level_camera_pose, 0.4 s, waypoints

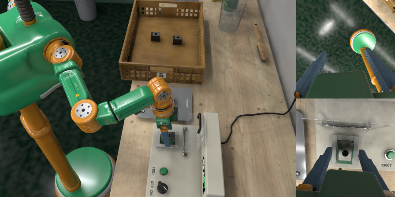R 52 767 473, 14 99 -2, -13 0 -99, 55. L -320 581 1125, 0 100 0, 63 0 -78, 80. Camera 870, -2 77 64, 100 2 0
R513692368514599498487500401055 L420645531500600500563500422080

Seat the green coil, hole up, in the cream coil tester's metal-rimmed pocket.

R507676371514599498487500401055
